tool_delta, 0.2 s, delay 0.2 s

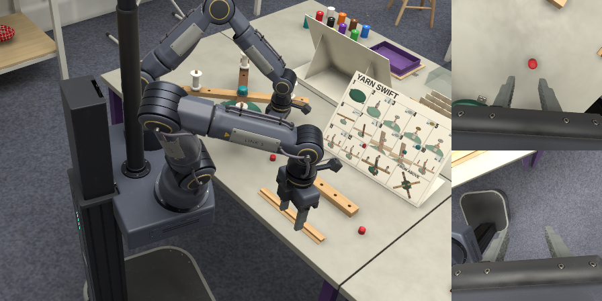R 222 947 855, 0 100 0, 43 0 -90, 58. L 251 1162 1414, 0 100 0, -44 0 -90, 38. Base. Camera 1260, 5 66 75, 100 -7 0

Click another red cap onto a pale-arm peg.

R500500500 L511512546500501500500 B500500500
